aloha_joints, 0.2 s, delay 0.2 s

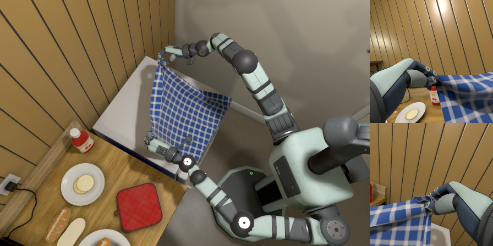R joints 148 32 -71 89 -60 16 19, 458 -634 355, 65 18 -74, 58 -75 33, 0, tips 12 36 103, 18 48 105, 3 48 105, -11 44 103. L joints 84 -15 86 56 -4 24 -59, 592 -322 330, 29 -80 -53, -75 16 -64, 0, tips 12 -40 104, 21 -44 106, 4 -37 104, -11 -38 102. Torso joints 826. Camera 609 90 1417, -15 -36 -92, -96 28 5
[1.472, -0.253, 1.508, 0.976, -0.072, 0.410, -1.029, 0.00, 0.012, -0.040, 0.104, 0.021, -0.044, 0.106, 0.004, -0.037, 0.104, -0.011, -0.038, 0.102, 2.584, 0.560, -1.237, 1.561, -1.040, 0.272, 0.330, 0.00, 0.012, 0.036, 0.103, 0.018, 0.048, 0.105, 0.003, 0.048, 0.105, -0.011, 0.044, 0.103, 0.826]

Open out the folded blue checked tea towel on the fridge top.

[1.472, -0.254, 1.508, 0.975, -0.072, 0.412, -1.030, 0.01, 0.015, -0.058, 0.096, 0.016, -0.028, 0.099, 0.004, -0.034, 0.102, -0.011, -0.039, 0.102, 2.582, 0.560, -1.236, 1.561, -1.040, 0.275, 0.326, 0.00, 0.015, 0.050, 0.097, 0.017, 0.039, 0.101, 0.003, 0.043, 0.102, -0.011, 0.044, 0.102, 0.826]
